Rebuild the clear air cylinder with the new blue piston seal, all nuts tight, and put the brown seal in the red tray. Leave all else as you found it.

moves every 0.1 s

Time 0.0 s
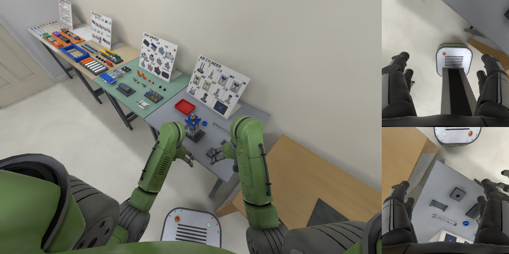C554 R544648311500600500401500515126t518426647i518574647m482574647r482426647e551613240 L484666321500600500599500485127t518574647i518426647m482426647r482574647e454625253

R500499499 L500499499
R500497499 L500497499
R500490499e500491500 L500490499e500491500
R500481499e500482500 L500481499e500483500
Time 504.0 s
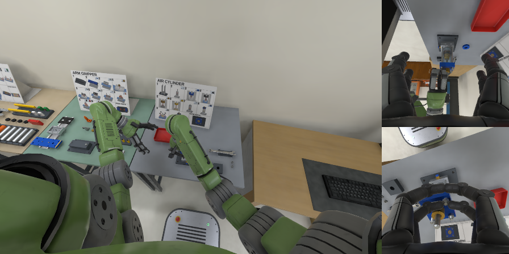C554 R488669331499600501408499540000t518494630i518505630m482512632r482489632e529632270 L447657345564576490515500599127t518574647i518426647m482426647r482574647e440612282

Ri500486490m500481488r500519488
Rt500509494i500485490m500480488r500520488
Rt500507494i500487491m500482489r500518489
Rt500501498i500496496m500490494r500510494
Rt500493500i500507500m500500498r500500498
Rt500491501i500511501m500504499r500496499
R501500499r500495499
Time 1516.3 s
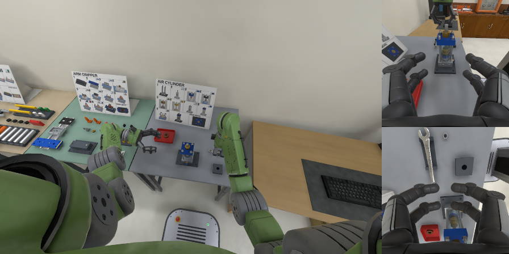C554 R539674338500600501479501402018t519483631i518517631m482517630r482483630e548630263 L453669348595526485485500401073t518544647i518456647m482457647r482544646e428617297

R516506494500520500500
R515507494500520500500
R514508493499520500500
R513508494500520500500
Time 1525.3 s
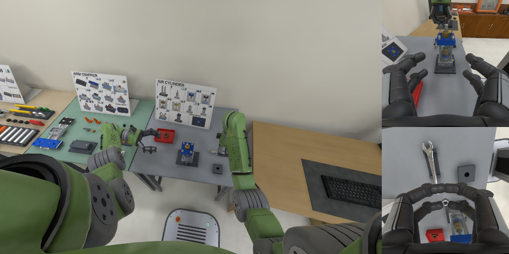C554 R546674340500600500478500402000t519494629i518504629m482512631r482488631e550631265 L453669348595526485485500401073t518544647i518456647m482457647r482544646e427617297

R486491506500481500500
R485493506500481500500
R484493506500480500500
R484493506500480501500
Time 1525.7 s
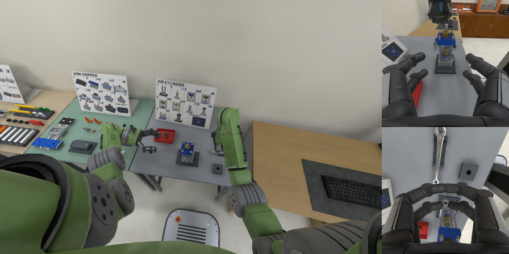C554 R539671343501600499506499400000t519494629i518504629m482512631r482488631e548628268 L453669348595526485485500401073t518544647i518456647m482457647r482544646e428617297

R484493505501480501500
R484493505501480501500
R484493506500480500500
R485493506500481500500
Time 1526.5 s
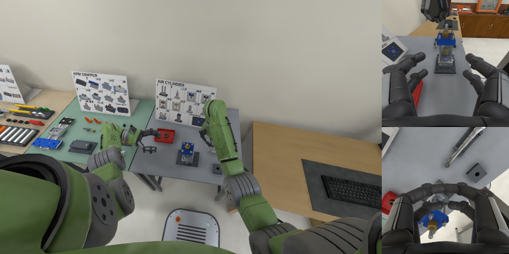C554 R525666349500600499559499420000t519494629i518504629m482512631r482488631e543622275 L453669348595526485485500401073t518544647i518456647m482457647r482544646e428617297

R484493506500480500500
R484493506501480500500
R484493505501481501500
R484493505500481501500
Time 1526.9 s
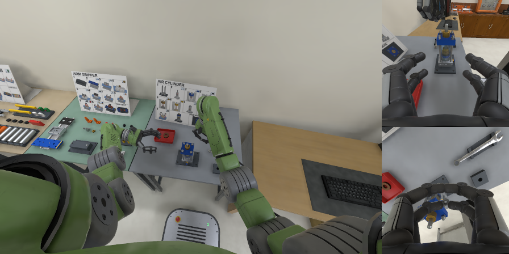C554 R518664352500600500580500440000t519494629i518504629m482512631r482488631e540618279 L453669348595526485485500401073t518544647i518456647m482457647r482544646e428617297

R482495503500480500500
R477496502501480500500
R473497500500480500500
R469498498500480501500
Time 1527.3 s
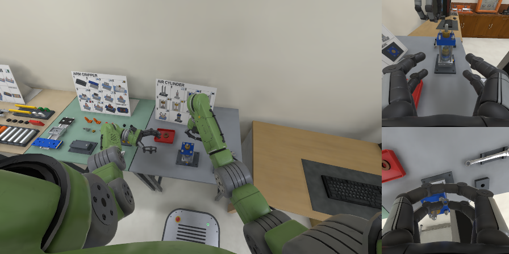C554 R508662353501600499594499465000t519494629i518504629m482512631r482488631e535615282 L453669348595526485485500401073t518544647i518456647m482457647r482544646e428617297

R468499497500480501500
R469501497501481501500
R472503497501482501500
R476507496500484500500
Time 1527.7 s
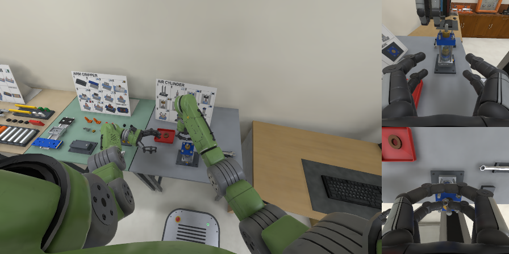C554 R496664352500600500600500492000t519494629i518504629m482512631r482488631e530613283 L454669348595526485485500401073t518544647i518456647m482457647r482544646e428617297

R483510497500487500500
R492509498501492501500
R498506498501496501500
R500502498
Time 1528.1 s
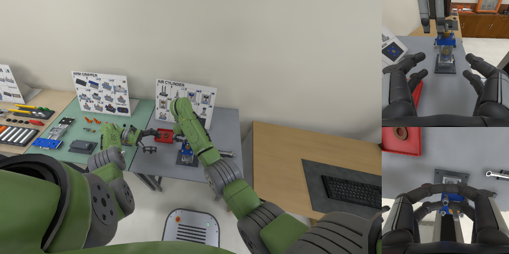C554 R492667352500600500600500502000t519494629i518504629m482512631r482488631e527613283 L454669348595526485485500401073t518544647i518456647m482457647r482544646e428617297

hold
hold
hold
R502500498
R504501498
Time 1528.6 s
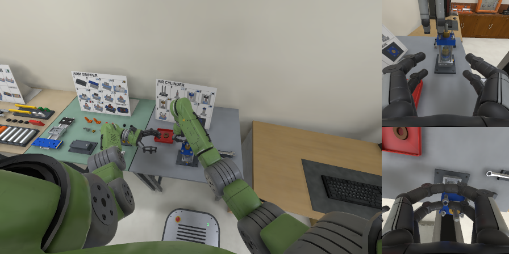C554 R492667352500600500600500502000t519494629i518504629m482512631r482488631e527614283 L454669348595526485485500401073t518544647i518456647m482457647r482544646e428617297

R504501498
R502500498
hold
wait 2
R501501499
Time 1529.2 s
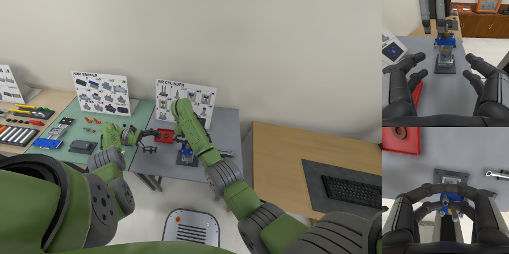C554 R492668351500600500600500502000t519494629i518504629m482512631r482488631e528614283 L454669348595526485485500401073t518544647i518456647m482457647r482544646e428617297

hold
R501502499
R501502498
R501502498
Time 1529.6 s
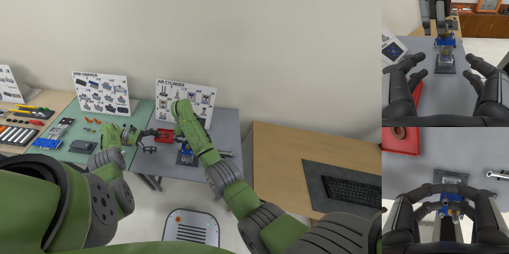C554 R492669352500600500600500502000t519494629i518504629m482512631r482488631e528614283 L454669348595526485485500401073t518544647i518456647m482457647r482544646e428617297

R501502498
hold
R501501499
hold
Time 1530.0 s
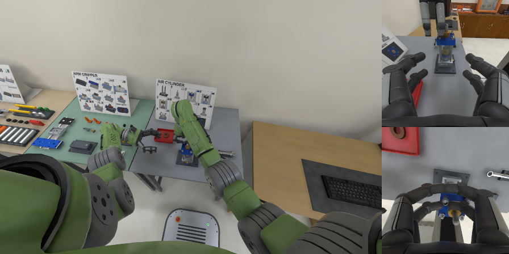C554 R492670351500600500600500502000t519494629i518504629m482511631r482488631e528615283 L454669348595526485485500401073t518544647i518456647m482457647r482544646e428617297

hold
hold
R498500498500482500500
R496500497500465500500
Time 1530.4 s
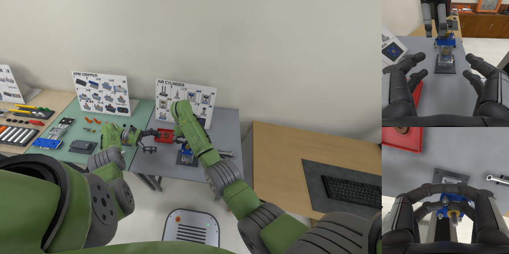C554 R491670351500600500598500518000t519494629i518504629m482511631r482488631e527615283 L454669348595526485485500401073t518544647i518456647m482457647r482544646e428617297

R495500497500456500500
R495501496500456500500
R495501494500456500500
R496500494500459500500
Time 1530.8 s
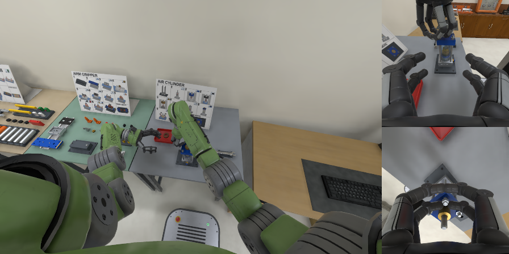C554 R489670350500600500569500573000t519494629i518504629m482511631r482488631e527612282 L454669348595526485485500401073t518544647i518456647m482457647r482544646e428617297

R498499495500474501500
hold
R501499498500499500500
hold
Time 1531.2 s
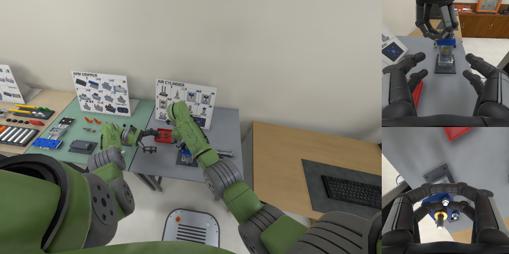C554 R488670349500600500557500582000t519494629i518504629m482512631r482488631e526612282 L454669348595526485485500401073t518544647i518456647m482457647r482544646e428617297

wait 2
R501500499
R501501499
Rr500531473
hold
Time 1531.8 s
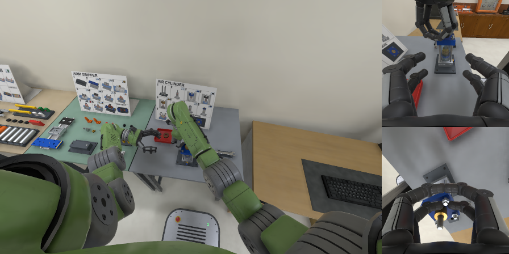C554 R488671350500600500557500582000t519494629i518504629m482512631r482488631e526612282 L454669348595526485485500401073t518544647i518456647m482457647r482544646e428617297

hold
R503501501500519500500
R506501503500539500500
R508501503500548500500
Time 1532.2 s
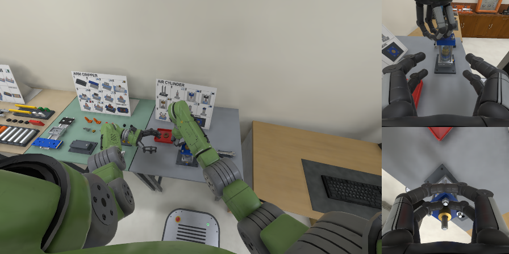C554 R490671351500600500581500558000t519494629i518504629m482512631r482488631e526612283 L454669348595526485485500401073t518544647i518456647m482457647r482544646e428617297

R508501502500549500500
R509501501501550500500
R509501500501546500500
R506501499501530500500
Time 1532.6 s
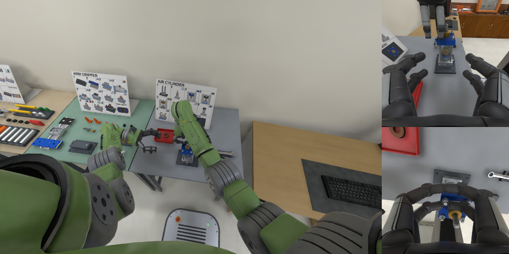C554 R492671352500600500600500497000t519494629i518504629m482511631r482488631e528615283 L454669348595526485485500401073t518544647i518456647m482457647r482544646e428617297

R503501499500512500500
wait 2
Ri500473475m500469474r500531474
Rt500512489i500480483m500475481r500525481
Rt500500497i500497495m500490493r500510493
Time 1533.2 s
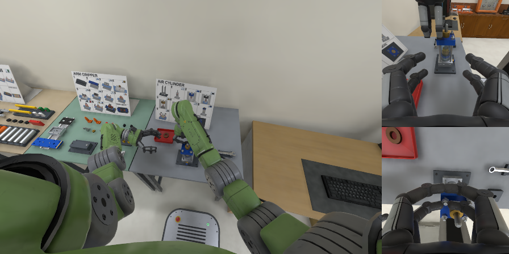C554 R492671352500600500600500492000t519494629i518504629m482512631r482488631e528615283 L454669348595526485485500401073t518544647i518456647m482457647r482544646e428617297

Rt500491501i500510501m500502499r500498499
Rt500491502i500512502m500504500r500496500
Rm500505500r500496500
Rt499497501r500496500
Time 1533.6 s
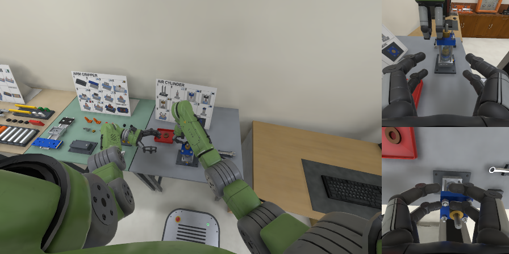C554 R493671352500600500600500492012t519485630i518513630m482514631r482485630e528615283 L454669348595526485485500401073t518544647i518456647m482457647r482544646e428617297

Rm500502500r500499500
R501498498501497500500
R498499498500481500500m500499500
R495499498500463500500
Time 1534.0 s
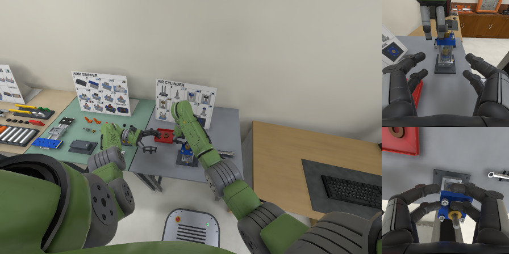C554 R492671351500600500600500503015t518484631i518515631m482516630r482484630e528615283 L454669348595526485485500401073t518544647i518456647m482457647r482544646e428617297

R494499497500454500500
R494499496500452500500
R495499494500451501500
R496499493500454501500
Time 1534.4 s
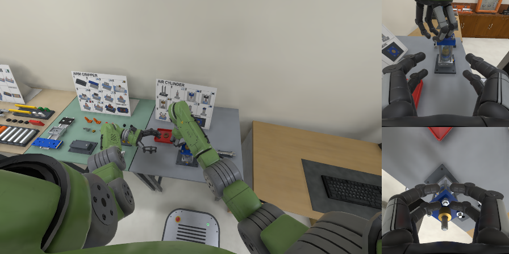C554 R489671350500600500570500571015t518484631i518515631m482515630r482484630e527613282 L454669348595526485485500401073t518544647i518456647m482457647r482544646e428617297

R498499495500471500500
R499499498500489500500
hold
R501499499
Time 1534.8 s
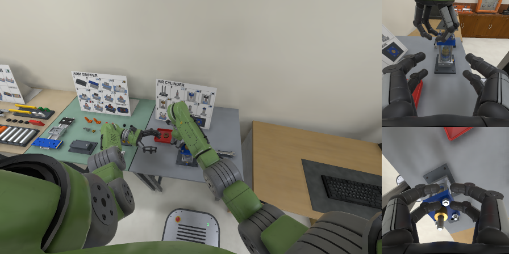C554 R488671350500600500557500582015t518484631i518515631m482515630r482484630e526612282 L454669348595526485485500401073t518544647i518456647m482457647r482544646e428617297

Rt500503500i500497500m500497500r500502500
Rt500505500i500495500m500495500r500505500
Ri500495500
Rt500504500i500495500m500495500r500505500
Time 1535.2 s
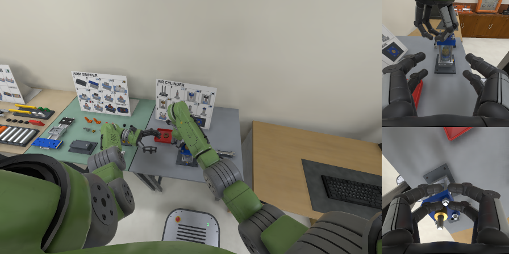C554 R489671350500600500557500582006t518489631i518511631m482512631r482488631e526612282 L454669348595526485485500401073t518544647i518456647m482457647r482544646e428617297

R501500499t500503500i500495500m500500499r500505500
Rt500503500i500495500m500500499r500500499
Rt500504500i500495500r500500499
Rt500504500
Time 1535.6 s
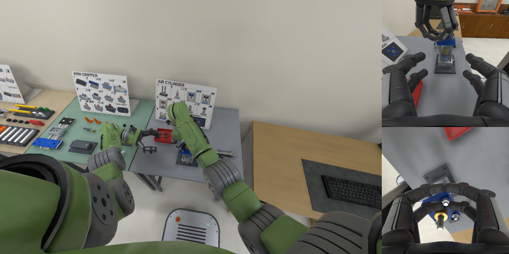C554 R489671350500600500557500582000t518493631i518506631m482512630r482488630e526612282 L454669348595526485485500401073t518544647i518456647m482457647r482544646e428617297

Rt500501499i500497498m500497499r500503499
Rt500502498i500495496m500495498r500506498
Rt500503497i500493496m500494498r500507497
Ri500493496m500493497r500508497
R502500499500503500500t500504497i500493496m500492496r500509496
R504500501500519500500i500492496m500491496
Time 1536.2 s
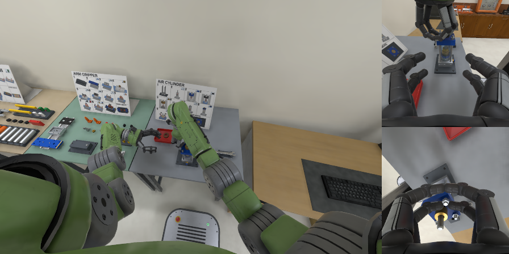C554 R489671350500600500560500580000t518493630i518505630m482512631r482488631e526612282 L454669348595526485485500401073t518544647i518456647m482457647r482544646e428617297

R506500503500537500500t500505497i500492495m500490495r500510495
R507500503500547500500i500491495r500511495
R508500502501548500500t501506496i500490494m500489494r500512493
R509500501501548500500m500488493r500513493
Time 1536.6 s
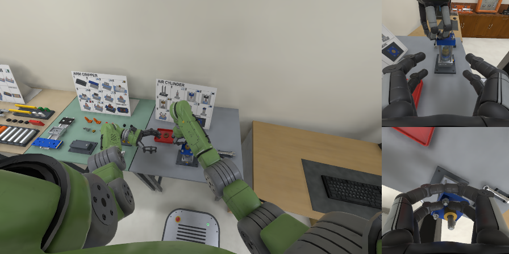C554 R491671351500600500596500527000t518493630i518504630m482512631r482488631e527614283 L454669348595526485485500401073t518544647i518456647m482457647r482544646e428617297

R509500500500545500500t500507496i500489493m500487493
R506500500500530500500t500507495i500488492m500487492r500515492
Rt500508495m500486492r500515491
Ri500487491m500485491r500516490
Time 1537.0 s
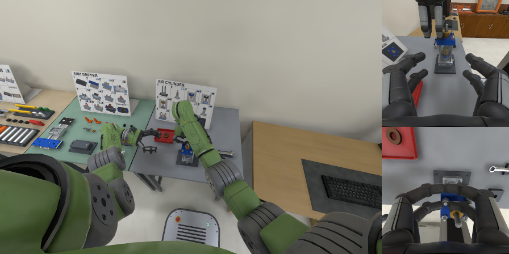C554 R493671352500600500600500491000t519493630i518504630m482512631r482488631e528616283 L454669348595526485485500401073t518544647i518456647m482457647r482544646e428617297

Rt500509494r500517490
Ri500486491m500484490
Rt500505496i500492494m500489493r500512493
Rt500497499i500503498m500497497r500504497
Rt500492501i500511501m500503500r500497500
Rt500492502m500504500r500496500
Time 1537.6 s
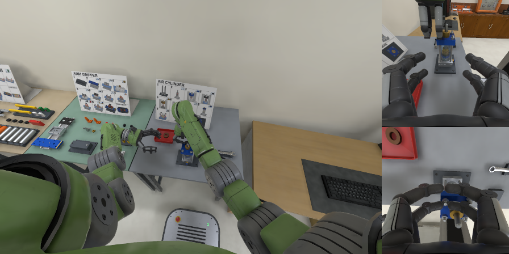C554 R493671352500600500600500492005t519489630i518510629m482512630r482487630e528616283 L454669348595526485485500401073t518544647i518456647m482457647r482544646e428617297

Rt500494501m500505501r500496500
Ri500504501m500503500
Rm500501500r500499500
R500498498500497500500
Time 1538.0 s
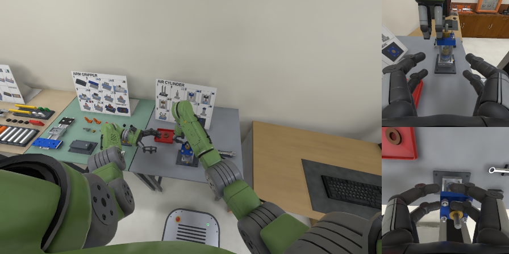C554 R493671352500600500600500492014t519485630i518515631m482516631r482484630e528616283 L454669348595526485485500401073t518544647i518456647m482457647r482544646e428617297

R498499498500481500500
R495499498500463500500
R494499497500453500500
R494499496500451500500
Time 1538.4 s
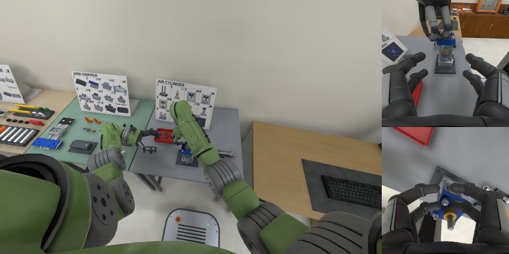C554 R490671351500600500590500543015t519484630i518515631m482516631r482484631e527614283 L454669348595526485485500401073t518544647i518456647m482457647r482544646e428617297

R495499494500451500500
R496499493500455500500
R498500495500471501500
hold
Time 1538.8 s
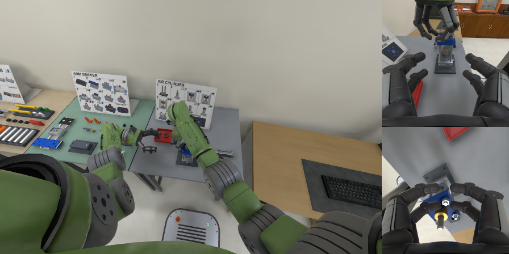C554 R489671350500600500557500582015t519484630i518515631m482516631r482484631e526612282 L454669348595526485485500401073t518544647i518456647m482457647r482544646e428617297

R501499499500498500500
hold
hold
Rt500503500i500497500m500497500r500503500
Rt500505500i500495500m500495500r500505500
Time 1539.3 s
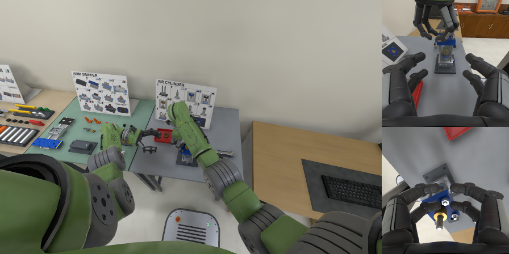C554 R489671350500600500557500582014t519485630i518515631m482515631r482484631e526612282 L454669348595526485485500401073t518544647i518456647m482457647r482544646e428617297

Rt500505500i500495500m500495500r500505500
Rt500504500i500495500m500495500r500505500
Rt500503500i500495500m500495500r500501500
Rt500503501i500495500m500500499
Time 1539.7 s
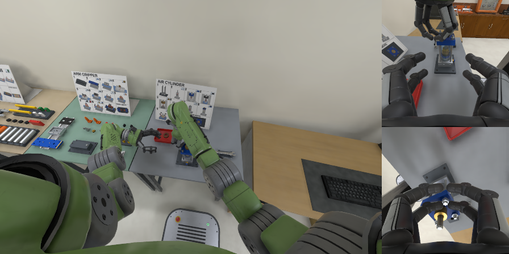C554 R489671350500600500557500582002t519491630i518509631m482511631r482488631e526612282 L454669348595526485485500401073t518544647i518456647m482457647r482544646e428617297

Rt500503500i500495500m500500499r500500499
Rt500504500
Rt500501498i500496497m500496498r500504498
Rt500502497i500495496m500493497r500506497
Rt500503497i500494496r500507497
Ri500494497m500492497r500508497
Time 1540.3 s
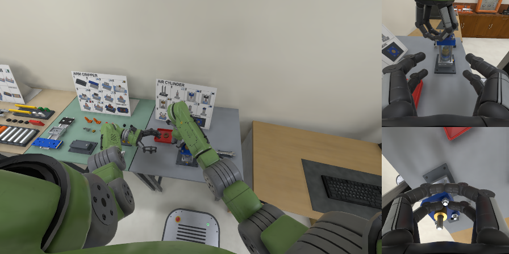C554 R489671350500600500557500582000t519493630i518505630m482511631r482488631e526612282 L454669348595526485485500401073t518544647i518456647m482457647r482544646e428617297

R501500499500503500500t500504498i500493496m500491496r500509496
R502500501500519500500i500493496m500490495r500510495
R505500502500537500500t500505497i500492495r500511494
R506500503501547500500m500488494
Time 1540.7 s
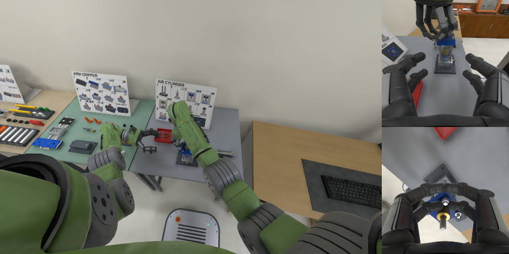C554 R489671350500600500570500571000t519493630i518504630m482511631r482488631e526613283 L454669348595526485485500401073t518544647i518456647m482457647r482544646e428617297

R507500502501549500500t500506496i500491494m500488493r500512493
R508500501500549500500i500490494m500487493r500513493
R508500501500545500500t500507496i500489493m500486492r500514492
R506500500500529500500m500485492r500515492
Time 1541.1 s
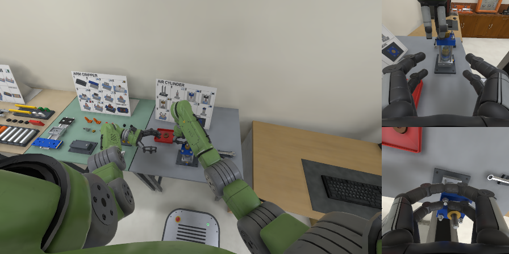C554 R492671351500600499600500510000t519493629i518504630m482511631r482488631e527615283 L453669348595526485485500401073t518544647i518456647m482457647r482544646e428617297

R503500500501512500500t499508495i500488492m500485491r500515491
Ri500487491m500484490r500516490
Rt500509495i500486491m500483490r500517490
hold
Rt500505497i500492494m500488493r500513493
Rt500497499i500502498m500497497r500504497
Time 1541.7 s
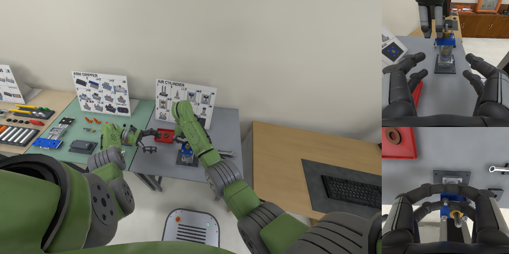C554 R493671352500600500600500491000t519494630i518505630m482511631r482488631e528616283 L454669348595526485485500401073t518544647i518456647m482457647r482544646e428617297

Rt500492500i500510500m500503499r500498499
Rt500491501i500511501m500505499r500496499
Rm500505500r500496500
Ri500504501m500503501
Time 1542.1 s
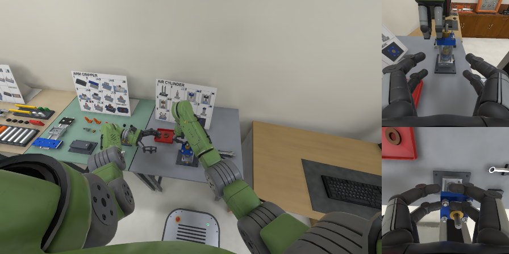C554 R493671352500600500600500491011t518486630i518513630m482514630r482486630e528616283 L454669348595526485485500401073t518544647i518456647m482457647r482544646e428617297

Rr500499501
R500499497500496500500
R498499497500480500500
R495499498500463500500r500501500
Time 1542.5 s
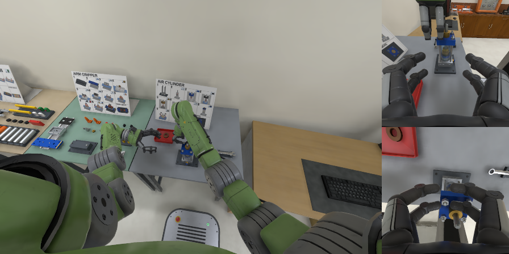C554 R492671351500600500600500503015t518484631i518515630m482516631r482484631e528615283 L454669348595526485485500401073t518544647i518456647m482457647r482544646e428617297

R494499497500454500500
R494500496500452500500
R495500495500451501500
R496499494500454501500
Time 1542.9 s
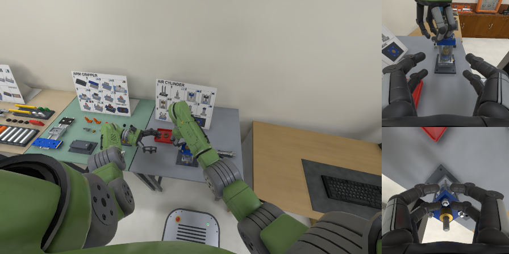C554 R489671350500600500576500565015t518484631i518515630m482516631r482485631e527613282 L454669348595526485485500401073t518544647i518456647m482457647r482544646e428617297

R498499495500471500500
R499499497500489500500
hold
hold
Rt500503500i500497500m500497500r500503500
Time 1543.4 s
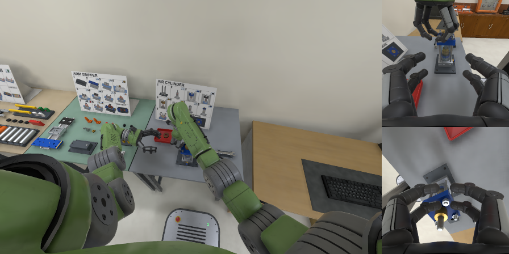C554 R488671350500600500557500582015t518484631i518515630m482516631r482485631e526612282 L454669348595526485485500401073t518544647i518456647m482457647r482544646e428617297

Rt500505500i500495500m500495500r500505500
Rm500495500r500505500
Rt500504500i500495500m500495500r500505500
Rt500503500i500495500m500500499r500500499
